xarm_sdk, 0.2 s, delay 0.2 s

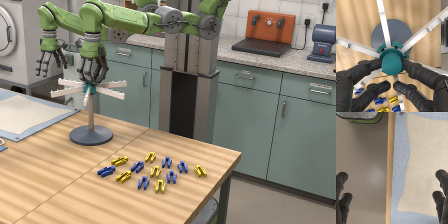R 346 -473 165, 0 0 -100, 100 7 0, 126, tips 18 -74 147, 18 74 147, -18 74 147, -18 -74 147. L 532 -99 238, 0 -1 -100, -98 21 0, 24, tips 19 19 147, 18 -21 147, -18 -9 143, -18 10 143. Base. Camera 1740 827 741, -83 -42 -38, -47 88 5
right.set_servo_cartesian([345.7, -472.8, 165.4, -179.9, -0.2, 94.1])
right.set_gripper_position(850)
right.move_thumb(18.4, -73.8, 146.7)
right.move_index(18.4, 73.7, 146.7)
right.move_middle(-18.4, 73.7, 146.7)
right.move_ring(-18.4, -73.7, 146.7)
left.set_servo_cartesian([531.6, -99.2, 237.9, -179.7, -0.3, -102.1])
left.set_gripper_position(160)
left.move_thumb(18.5, 19.2, 146.8)
left.move_index(18.4, -20.6, 146.6)
left.move_middle(-18.4, -9.1, 143.1)
left.move_ring(-18.4, 9.8, 143.3)
base.move(0.0, 0.0, 0.0)

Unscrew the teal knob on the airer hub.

right.set_servo_cartesian([345.6, -473.1, 165.3, -180.0, -0.2, 94.1])
right.move_middle(-18.4, 73.6, 146.7)
left.set_servo_cartesian([515.8, -104.5, 238.3, -180.0, 0.1, -47.7])
left.set_gripper_position(56)
left.move_thumb(18.5, 11.3, 143.8)
left.move_index(17.4, -8.4, 142.6)
left.move_middle(-18.4, -8.6, 142.9)
left.move_ring(-18.4, 9.1, 143.4)
base.move(-0.1, -0.2, 0.0)
